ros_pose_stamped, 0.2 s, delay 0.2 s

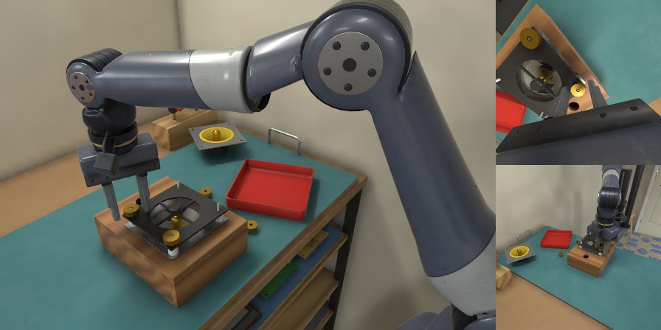R 557 236 123, -1 0 -100, 26 96 -1, 38. Camera 67 421 511, 62 -58 -53, -68 -73 0
pose: {position: {x: 0.5569, y: 0.2360, z: 0.1227}, orientation: {x: -0.132, y: -0.991, z: 0.002, w: 0.004}}
gripper: {position: 0.0382}

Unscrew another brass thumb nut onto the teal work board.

pose: {position: {x: 0.5569, y: 0.2363, z: 0.1225}, orientation: {x: -0.132, y: -0.991, z: 0.002, w: 0.004}}
gripper: {position: 0.0000}
